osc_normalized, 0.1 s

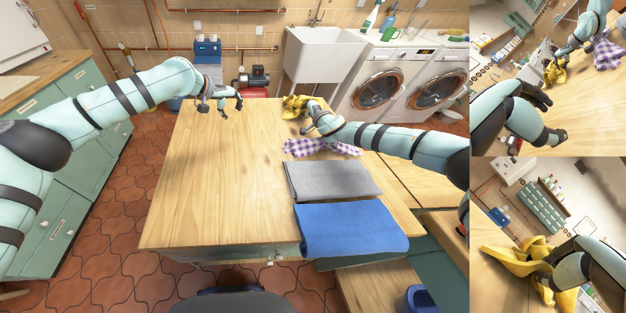R 783 -331 851, 67 0 -74, 74 0 67, 3, tips 14 33 104, 18 47 105, 3 49 105. L 671 -24 936, 14 -24 -96, -52 81 -28, 40, tips 13 -13 104, 17 -66 105, 3 -65 106. Base. Head -3 34. Camera 223 -6 1241, 64 -4 -77, -5 -100 1

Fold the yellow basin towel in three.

[-0.012, 0.013, 0.016, 0.000, 0.000, 0.000, 1.00, 0.000, 0.000, 0.000, 0.000, 0.000, 0.000, 0.000, 0.000, 0.000, 0.000, 0.000, 0.000, 0.000, 0.000, 0.000, 0.01, 0.000, 0.000, 0.000, 0.000, 0.000, 0.000, 0.000, 0.000, 0.000, 0.000, 0.000, 0.000, 0.000, 0.000]
